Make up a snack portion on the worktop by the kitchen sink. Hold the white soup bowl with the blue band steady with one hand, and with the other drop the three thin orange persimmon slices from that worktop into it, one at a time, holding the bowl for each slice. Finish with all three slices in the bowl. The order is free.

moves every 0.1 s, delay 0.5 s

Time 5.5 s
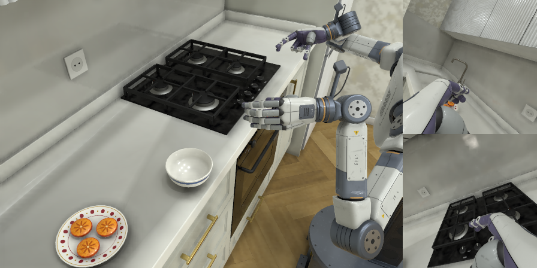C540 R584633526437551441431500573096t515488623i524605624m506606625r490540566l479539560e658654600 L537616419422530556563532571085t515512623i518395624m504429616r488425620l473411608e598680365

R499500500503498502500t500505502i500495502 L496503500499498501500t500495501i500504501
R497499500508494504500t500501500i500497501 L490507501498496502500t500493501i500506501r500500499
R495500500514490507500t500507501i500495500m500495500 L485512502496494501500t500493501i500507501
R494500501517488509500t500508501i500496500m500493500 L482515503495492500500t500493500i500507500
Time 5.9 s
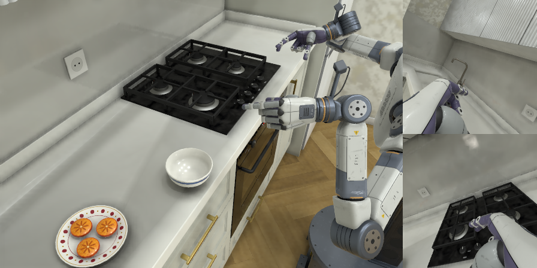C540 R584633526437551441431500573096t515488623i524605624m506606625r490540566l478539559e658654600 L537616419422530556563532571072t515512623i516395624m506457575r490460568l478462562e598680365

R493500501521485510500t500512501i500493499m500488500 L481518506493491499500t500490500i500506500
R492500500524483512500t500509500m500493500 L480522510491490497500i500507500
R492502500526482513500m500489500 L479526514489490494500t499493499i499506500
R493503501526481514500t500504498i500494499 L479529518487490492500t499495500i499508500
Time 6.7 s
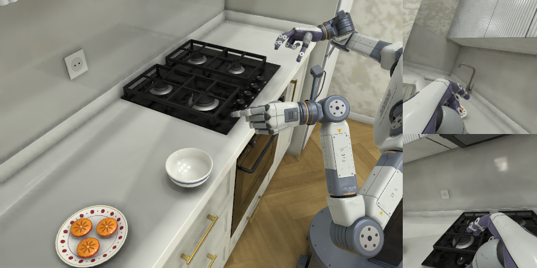C540 R580633526442562446419461543074t515504625i524591626m506593625r490540566l478539559e666655604 L526627422415537537551541576049t515496624i516409625m506457575r490460566l479461560e595678366

Rt501517498i499489499m500489498r500500498l501500498e511474505 L500502501t500498500i500505500m500500501r500500501e499498500
Rt499500500i500500499m500499500r500499500l501500500e510473504 Lt501482498i502519497m500500498r500499498l500500499
Rt499497500i501500500m501502500l500500501e511473503 Lt500501500i500501500m500500501r500499500l500500501
Ri501503500r500500501e510475502 Lt500502500i499494500r500500501
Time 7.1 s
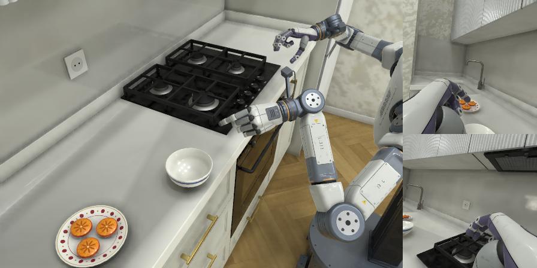C540 R577636526443569456423437500057t515512625i524585626m506583625r490540566l478539559e672652606 L519641430419557516550550571032t515486625i516421626m506457573r490460565l479461559e586677376

Rt500497500e508475500
Re508477500
Rt500503500i500497500m500498500e508476499 Lt500498500i500501500
R498503500508494504500t500505500i500495500m500495500 L499509506496499496500t500495500i500504500m500500499r500500499l501500499
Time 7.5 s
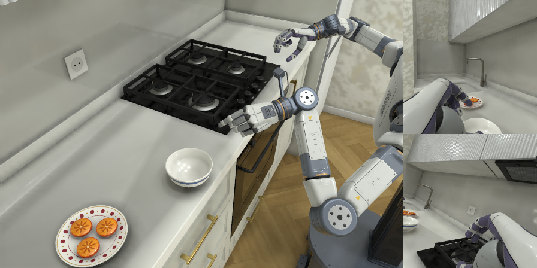C540 R577635526443569457423436498046t515518624i523580625m506578625r490540565l479539559e676642608 L519641430420558515550550571019t515478624i516432624m506457573r490460565l478461559e586676376

R496506500518487509500 L497522514491498492500t500498500i500501500l501500500
R494511500525483512500t500506499i499498500m500498500l501500499e503480497 L496529518488499491500i500501500
R493513500526481513500t500501500i500499500m500499500l501500500 L497530516489500492500
R494516498526481513500t501505499i500497500m500497500l500500499 L500526511492500493500t500501500m500500501
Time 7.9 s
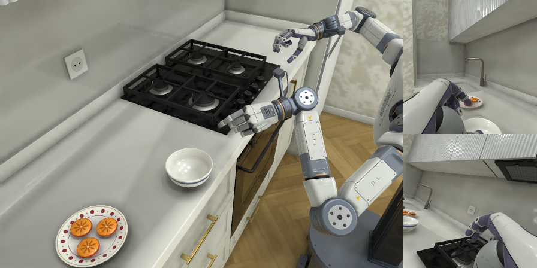C540 R577635526443569456423436499054t515513624i524581625m507581625r490540566l478539560e680632608 L519642431420558516550550571030t515484624i515422625m506457575r490460566l478461560e585676376

R494517499525482513500t500499500i500500501m500499500l500499500 L501522508494500494500
R495521500523484512500e493454480 L500518507495500496500
R496523502520487510500i500501500 L500516505496500497500
R497526501514491506500 L500510504
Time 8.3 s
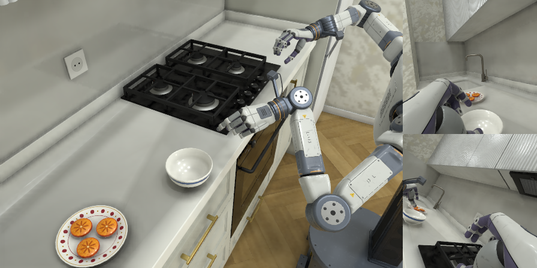C540 R575639527441572464435431467043t515519624i524577625m507577625r490540566l479539559e681623606 L518651436426567506554554565027t515482624i515424625m506457574r490460566l479461560e583678381

R497523501508495503500l500501500 L500504502499500499500
R499517500503497501500
hold
R500501500500500500500
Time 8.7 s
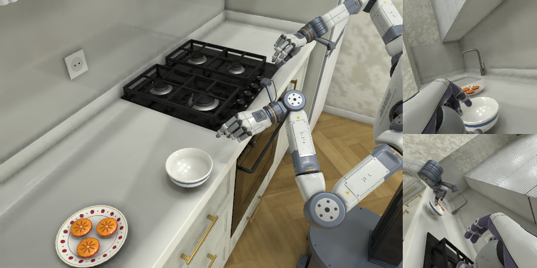C540 R573646526435572474460439431042t515519624i524576626m507576625r490540566l479539559e678606599 L518660439431572500558555560027t515482624i515424625m506457575r490460566l479461560e583681384

hold
hold
L494501499e500496498
L486502497
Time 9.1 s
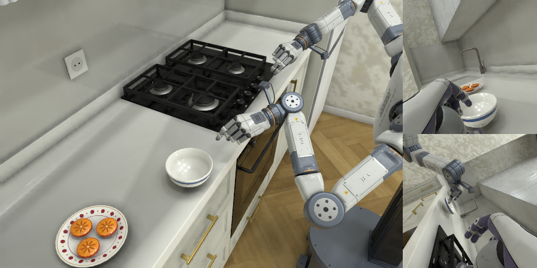C540 R572654527434571477468445423043t515518624i524576625m507576625r490540566l478539559e675608599 L518662439432573499559555559027t515482624i515424625m506457575r490460566l479461560e583681384

L479506494
L477512493
L478517492
L481519492
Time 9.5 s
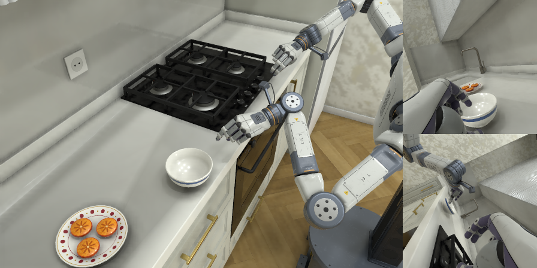C540 R572654527434571477468445423043t515518624i524576625m507576625r490540566l478539559e675608600 L517662439432573499559555559027t515482624i515424625m506457575r490460566l479461560e583681383

L486519492
L490518494t500498500i500502500
L494514495t500495500i500505500
L496511496
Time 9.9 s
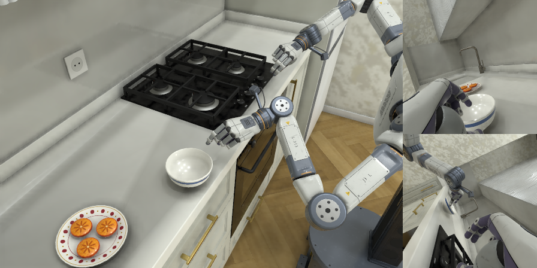C540 R571654527434571477468445423043t515518624i524576625m507576625r490540566l478539559e675608600 L507667436432574499559555559027t515482624i515424625m506457575r490460566l479461560e584681382

L498507498t500496500i500504500
Lt500496499i500504499m500500499l500500499
Lt500499500i500501500m500499500l500500499
Lt500498500i500502500
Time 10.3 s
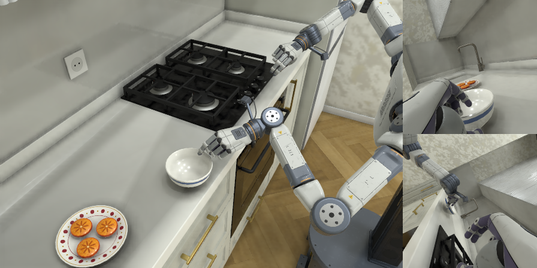C540 R572654527434571477468445423043t515518624i524576625m507576625r490540566l478539559e675608600 L504674434432573499559555560025t515481624i515426625m506457575r490460566l479461560e587683380

Lt500501501i500499501l500500501
Lt500489500i500511500r500500501
Lt500488500i500511500
Lt500496500i500506500
Lt501494498i501505498m500500499r500500499l500500499
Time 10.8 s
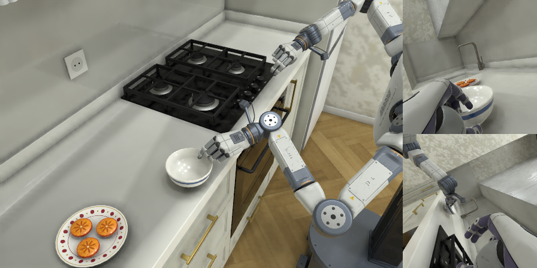C540 R572654527434571477468445423043t515518624i524576625m507576625r490540566l478539559e675608600 L503676433432573499559555559018t515476624i515430625m506456574r490460566l479461559e587683379

Lt500499500i500502500m500501500r500500499
Lt500495499i500505499m500501499
Lt500493498i501507498m500500497r500500497l501499498
Lt501490497i502510497m500500497l501499497
Lm500500497r500500497
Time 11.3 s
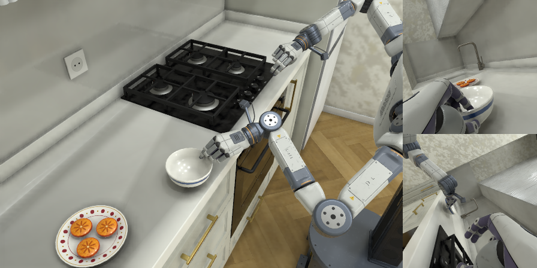C540 R572654527434571477468445423043t515518624i524576625m507576625r490540566l478539559e675608600 L503675433432573499559555559005t515467625i515439625m506456574r490460566l479461560e587683379

Lm500500497r500500497l500500498
Lt500494498i501507497m500500497r500500497l500500498
Lt500493498i501508497m500500497l500500498
Lm500500497r500500497l500499498
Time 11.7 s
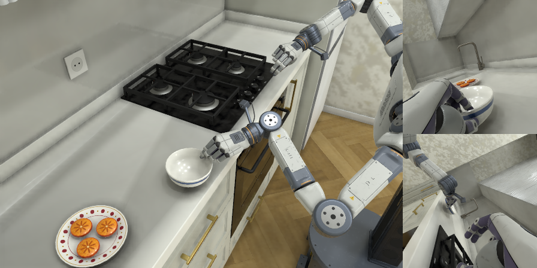C540 R571654527434571477468445423043t515518624i524576625m507576625r490540566l478539559e675608600 L503675433432573499559555559000t516461623i516444624m506456572r490460564l479460558e587683379

Lm500500497l500499498
Lm500500497r500499497l500499498
Lm500500497l500499498
hold
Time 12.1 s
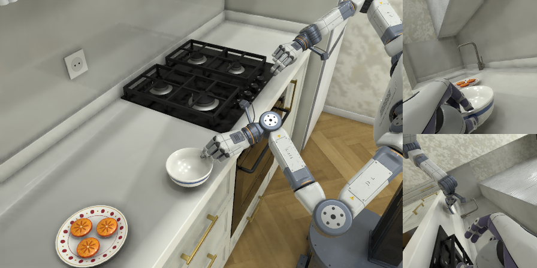C540 R571654527434571477468445423043t515518624i524576625m507576625r490540566l478539559e675608600 L503675433432573499559555559000t516460623i517445624m506456568r490460560l479460555e587683379

Lm500499498r500499499
L501500502
L503500506e497499503
L505500511r499498499l500500499e495500507
R500500500 L506500515
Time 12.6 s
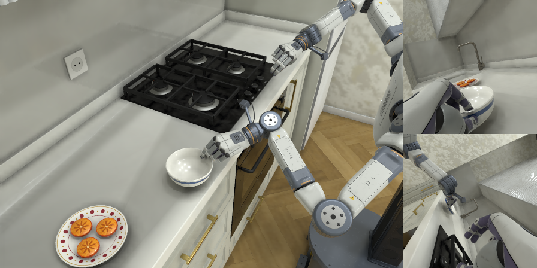C540 R572654527434571477468445423043t515518624i524576625m507576625r490540566l478539559e675608600 L503675433432573499559555559000t516460623i517445624m506456564r490459557l478458552e587683379

L508500520
L509500523
L511500528
L512500531
L513500533e490505528
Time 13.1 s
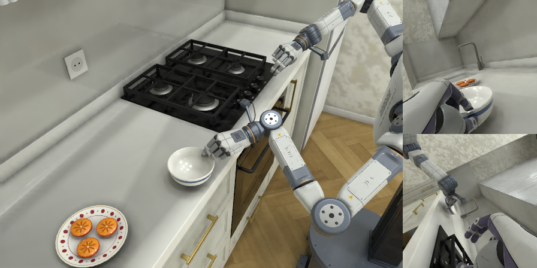C540 R571654527434571477468445423043t515518624i524576625m507576625r490540566l478539559e675608600 L504675436432573499559555560000t516460623i517445624m506455563r490457556l478458551e586684382

L513500533e491503528
L512500530e493503527
L511500527e495504525
L509500522e495503521
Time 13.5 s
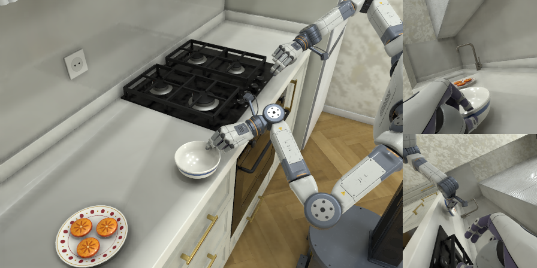C540 R571654527434571477468445423043t515518624i524576625m507576625r490540566l478539559e675608600 L509675446432573499559555560000t516460623i516445624m506455563r490457556l478458551e583687391

L507500519e496502517
L506500514
L505500511t501494498
L503500506t500497499i500503499
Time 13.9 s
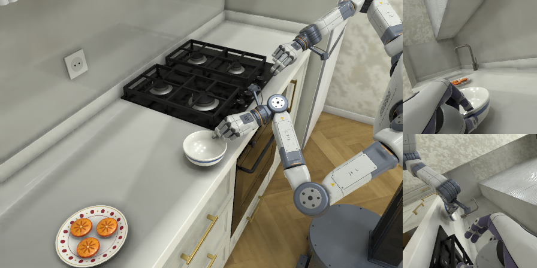C540 R571654527434571477468445423043t515518624i524576625m507576625r490540566l478539559e675608600 L514675459432573499559555560000t516460623i516445624m506455563r490457556l478458551e580689402

Lt500501500i500499500
Lt500503500i500497500
Lt500505500i500496500
Lt499515500i499486500m500500502r500501502l500501501
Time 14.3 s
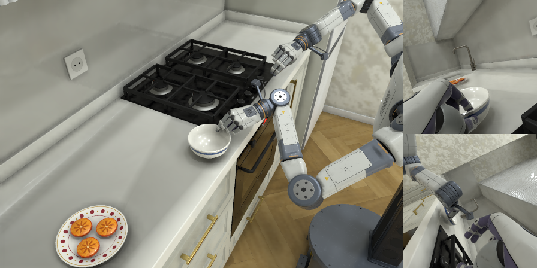C540 R571654527434571477468445423043t515518624i524576625m507576625r490540566l478539559e675608599 L517675467432573499558555560000t516460623i516445624m506455563r490457556l478458551e578689408

Lt500515501i499487501m500500504r500502506l501502505
Lt500511501i499490501m500501504r500501504l501501504
Lt500505501m500502508r501503504l501501506
Li500498500m500501507r500502504
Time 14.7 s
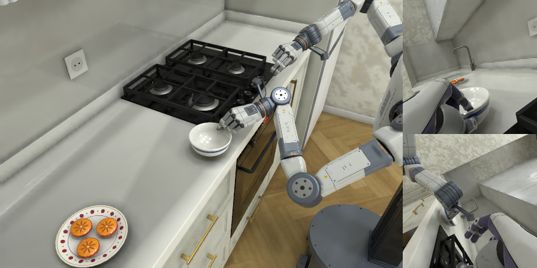C540 R571654527434571477468445423043t515518624i524576625m507576625r490540566l478539559e675608599 L517675468432573499559555560000t516462623i516443624m506455563r490457556l478458551e578689409

Lm500500506l501501504
Lt500501500m500500502r500500502l500500502
Lt500502500i500498500m500500501r500500502
L501496501t500505500i500496500l500500501
